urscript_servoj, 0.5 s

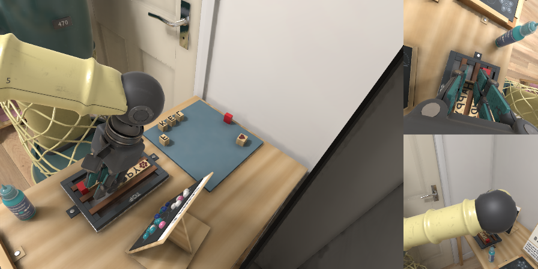R joints 116 38 52 103 -73 -89 -32, 694 -249 72, -23 -32 -92, -97 10 21, 23. Torso joints 555. Camera 1003 -378 536, -37 60 -71, 79 61 10
servoj([2.0264, 0.6595, 0.9103, 1.8026, -1.2774, -1.5565, -0.5498])
rq_move(203)
set_torso([0.555])

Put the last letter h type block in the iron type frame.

servoj([2.0261, 0.6755, 0.9061, 1.8485, -1.3578, -1.5011, -0.4863])
rq_move(221)
